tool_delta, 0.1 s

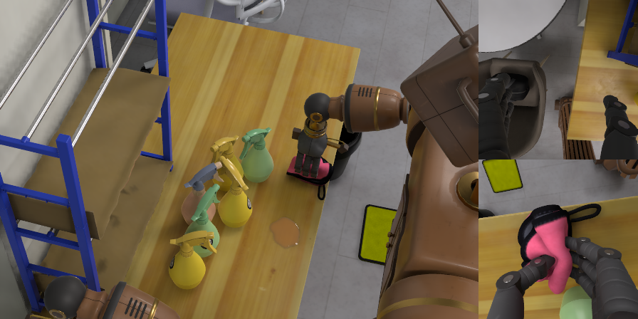R 260 1593 1330, 0 100 0, -31 0 -95, 13, tips 0 -13 143, 23 14 145, 0 18 146, -23 12 145. L -259 1417 670, 0 100 0, 25 0 97, 126, tips 0 76 145, 23 -74 147, 0 -74 147, -23 -74 147. Camera 1640, 3 76 65, 100 -4 0

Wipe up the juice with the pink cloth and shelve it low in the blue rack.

R500531496500500499487t500515492i500491497m500488496r500492497 L500500500
